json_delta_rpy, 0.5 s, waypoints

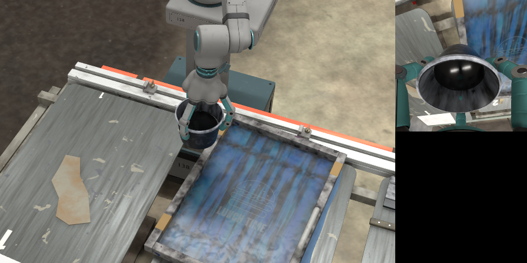R 592 186 180, 14 -3 -99, 70 71 8, 113, tips 0 -69 179, 55 31 179, -59 33 179. Camera 1776 605 1592, -62 -22 -76, -36 93 2

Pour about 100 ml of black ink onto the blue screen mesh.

{"arm": {"position": {"x": -8.0, "y": 123.5, "z": 1.0}, "rotation": {"roll": 4.0, "pitch": 0.9, "yaw": -3.3}, "grip": 0.53, "thumb": {"thumb_x": 0.0, "thumb_y": 18.6, "thumb_z": -1.9}, "index": {"index_x": -25.0, "index_y": -15.0, "index_z": -6.0}, "middle": {"middle_x": 26.3, "middle_y": -15.6, "middle_z": -5.0}}}
